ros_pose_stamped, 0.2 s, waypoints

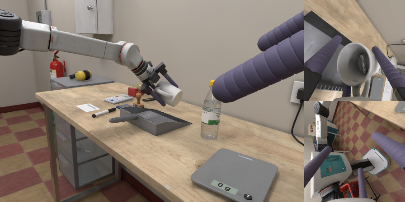R 439 -173 371, -7 82 -57, 98 -6 -21, 116. L 927 384 127, 70 -18 -69, 52 -54 66, 90. Camera 278 -269 358, 63 72 -28, 76 -65 3
right_pose: {position: {x: 0.4393, y: -0.1732, z: 0.3713}, orientation: {x: -0.677, y: -0.572, z: -0.267, w: 0.378}}
right_gripper: {position: 0.1160}
left_pose: {position: {x: 0.9268, y: 0.3844, z: 0.1267}, orientation: {x: 0.826, y: 0.405, z: 0.299, w: 0.256}}
left_gripper: {position: 0.0900}

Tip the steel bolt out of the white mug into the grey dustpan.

right_pose: {position: {x: 0.4387, y: -0.1735, z: 0.3715}, orientation: {x: -0.677, y: -0.572, z: -0.268, w: 0.377}}
left_pose: {position: {x: 0.9274, y: 0.3855, z: 0.1293}, orientation: {x: 0.823, y: 0.409, z: 0.298, w: 0.258}}
left_gripper: {position: 0.0676}
